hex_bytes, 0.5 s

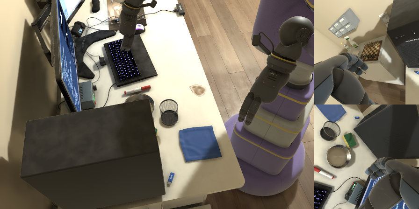R -170 725 842, -37 84 40, -14 38 -92, 83, tips 17 -11 104, 26 92 107, 7 92 107. L 211 609 412, 0 100 0, 57 0 82, 83, tips 17 11 104, 26 -92 107, 7 -92 107. Camera 1095, -6 82 57, 100 7 0

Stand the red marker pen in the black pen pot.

90A7DB9995F28F356D000800800800800800800800800800800800800800800800000800800800800800800800800800
